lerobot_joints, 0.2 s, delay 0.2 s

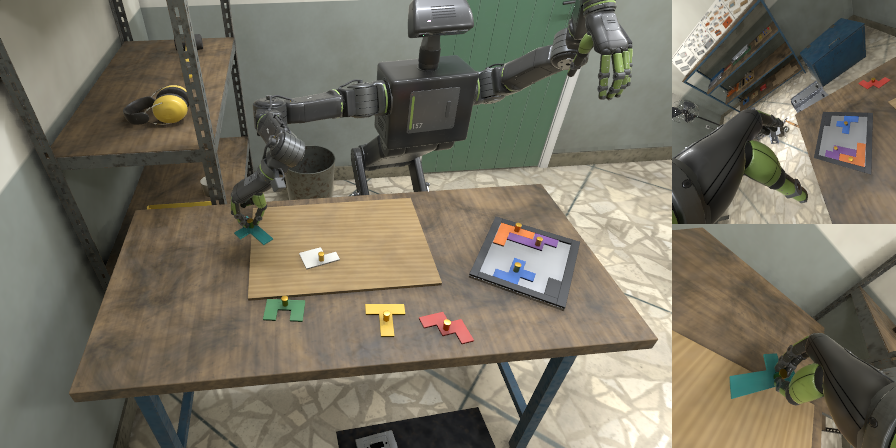R joints 111 72 -100 79 57 -108 96, 435 -611 936, 0 0 -100, -17 -99 0, 5, tips 16 37 123, 23 58 125, 6 57 124, -10 41 57, -21 40 52. L joints 129 16 -66 47 75 -108 30, 533 149 1264, 0 -1 -100, -100 0 0, 96, tips 15 12 123, 21 -106 124, 4 -106 125, -13 -107 122, -28 -104 102. Torso joints 280. Base. Camera 1363 -599 1687, -75 17 -64, 22 98 -1
{"right_j1.pos": 111.0, "right_j2.pos": 72.3, "right_j3.pos": -100.0, "right_j4.pos": 78.7, "right_j5.pos": 56.7, "right_j6.pos": -108.5, "right_j7.pos": 96.3, "right_grip.pos": 5, "right_thumb_x.pos": 15.6, "right_thumb_y.pos": 37.4, "right_thumb_z.pos": 122.6, "right_index_x.pos": 23.3, "right_index_y.pos": 58.3, "right_index_z.pos": 124.8, "right_middle_x.pos": 6.0, "right_middle_y.pos": 56.8, "right_middle_z.pos": 124.2, "right_ring_x.pos": -9.6, "right_ring_y.pos": 40.8, "right_ring_z.pos": 57.2, "right_little_x.pos": -21.4, "right_little_y.pos": 40.5, "right_little_z.pos": 52.4, "left_j1.pos": 128.6, "left_j2.pos": 15.8, "left_j3.pos": -66.5, "left_j4.pos": 47.3, "left_j5.pos": 74.8, "left_j6.pos": -108.4, "left_j7.pos": 29.7, "left_grip.pos": 100, "left_thumb_x.pos": 15.1, "left_thumb_y.pos": 12.0, "left_thumb_z.pos": 123.1, "left_index_x.pos": 21.1, "left_index_y.pos": -105.6, "left_index_z.pos": 124.2, "left_middle_x.pos": 4.0, "left_middle_y.pos": -106.2, "left_middle_z.pos": 125.3, "left_ring_x.pos": -12.5, "left_ring_y.pos": -106.9, "left_ring_z.pos": 121.5, "left_little_x.pos": -28.1, "left_little_y.pos": -104.4, "left_little_z.pos": 102.2, "t1.pos": 279.9, "forward.pos": 0.0, "left.pos": 0.0, "turn_left.pos": 0.0}

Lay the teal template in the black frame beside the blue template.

{"right_j1.pos": 110.8, "right_j2.pos": 72.0, "right_j3.pos": -99.6, "right_j4.pos": 80.6, "right_j5.pos": 57.1, "right_j6.pos": -108.7, "right_j7.pos": 96.4, "right_grip.pos": 0, "right_thumb_x.pos": 15.6, "right_thumb_y.pos": 48.3, "right_thumb_z.pos": 118.6, "right_index_x.pos": 22.1, "right_index_y.pos": 51.1, "right_index_z.pos": 122.3, "right_middle_x.pos": 5.9, "right_middle_y.pos": 51.6, "right_middle_z.pos": 122.0, "right_ring_x.pos": -10.2, "right_ring_y.pos": 43.5, "right_ring_z.pos": 55.7, "right_little_x.pos": -21.7, "right_little_y.pos": 42.3, "right_little_z.pos": 50.7, "left_j1.pos": 128.6, "left_j2.pos": 15.8, "left_j3.pos": -66.4, "left_j4.pos": 47.3, "left_j5.pos": 74.8, "left_j6.pos": -108.4, "left_j7.pos": 29.7, "left_grip.pos": 100, "left_thumb_x.pos": 15.0, "left_thumb_y.pos": 12.0, "left_thumb_z.pos": 123.1, "left_index_x.pos": 21.1, "left_index_y.pos": -105.6, "left_index_z.pos": 124.2, "left_middle_x.pos": 4.0, "left_middle_y.pos": -106.2, "left_middle_z.pos": 125.3, "left_ring_x.pos": -12.6, "left_ring_y.pos": -106.9, "left_ring_z.pos": 121.5, "left_little_x.pos": -28.1, "left_little_y.pos": -104.4, "left_little_z.pos": 102.2, "t1.pos": 279.9, "forward.pos": 0.0, "left.pos": 0.0, "turn_left.pos": 0.0}
